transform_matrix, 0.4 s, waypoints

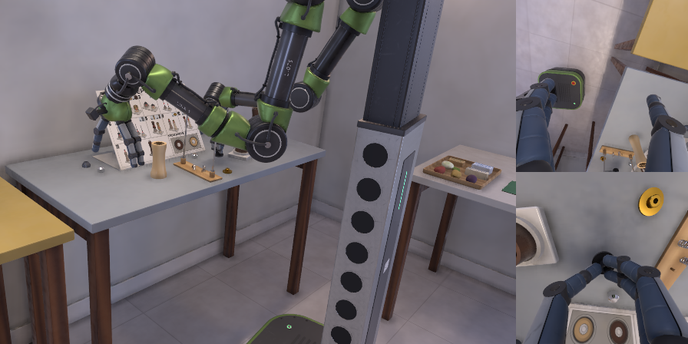R 590 -220 55, 0 4 -100, -15 99 4, 2, tips 0 -9 144, 12 10 146, -12 10 145. L 438 449 229, 0 0 -100, 100 0 0, 126, tips 0 75 145, 12 -74 147, -12 -74 147. Base. Camera -392 1192 605, 46 -82 -35, -85 -52 9
right matrix: -0.988 -0.154 -0.003 0.590 -0.154 0.987 0.038 -0.220 -0.003 0.038 -0.999 0.055; gripper: 0.002; thumb: 0.000 -0.009 0.144; index: 0.012 0.010 0.146; middle: -0.012 0.010 0.145
left matrix: 0.001 1.000 -0.004 0.438 1.000 -0.001 0.000 0.449 0.000 -0.004 -1.000 0.229; gripper: 0.126; thumb: 0.000 0.075 0.145; index: 0.012 -0.074 0.147; middle: -0.012 -0.074 0.147
base: 0.000 0.000 0.000

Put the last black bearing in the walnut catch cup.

right matrix: -0.995 0.103 0.001 0.572 0.102 0.994 0.044 -0.322 0.004 0.043 -0.999 0.097; gripper: 0.000; thumb: 0.000 -0.003 0.141; index: 0.012 0.004 0.143; middle: -0.012 0.004 0.143
left matrix: 0.001 1.000 -0.004 0.438 1.000 -0.001 0.001 0.449 0.001 -0.004 -1.000 0.229
